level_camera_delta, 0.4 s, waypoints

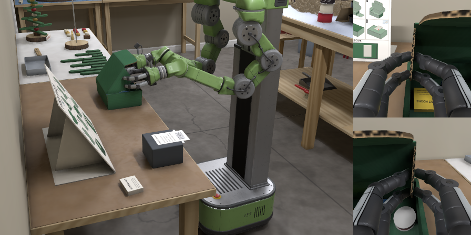R -289 611 1867, -94 12 -33, -33 2 94, 0, tips 19 -6 146, 18 10 147, -18 8 147, -18 -8 147. L -216 613 1672, -93 12 -36, -36 -1 93, 0, tips 18 6 145, 18 -6 145, -18 -8 145, -18 4 144. Base. Camera 1574, 0 42 91, 100 -1 0

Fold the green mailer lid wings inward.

R501504499500498504505t500497500i500501499m500502499r500498499 L500503501497502503500t500474483i500540469m500539470r500464473 B500500500
